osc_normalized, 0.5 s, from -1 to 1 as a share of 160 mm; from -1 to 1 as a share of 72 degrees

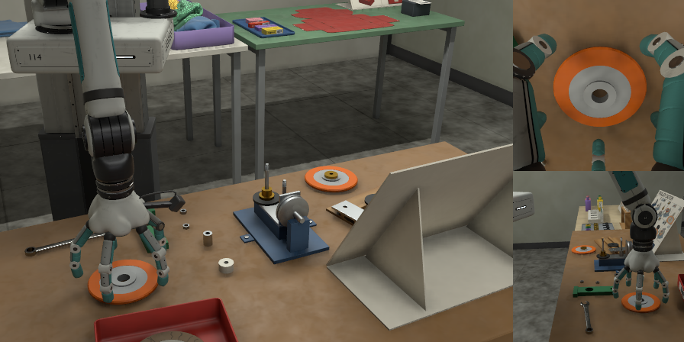R 554 178 38, -1 0 -100, 69 -72 0, 142, tips 0 -79 147, 75 -24 147, 46 64 147, -46 64 147, -75 -24 146. Camera 1439 381 664, -89 3 -45, 3 100 1

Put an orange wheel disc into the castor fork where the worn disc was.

[0.013, -0.020, -0.006, 0.001, -0.003, -0.036, -0.80, 0.000, 0.000, 0.000, 0.000, 0.000, 0.000, 0.000, 0.000, 0.000, 0.000, 0.000, 0.000, 0.000, 0.000, 0.000]
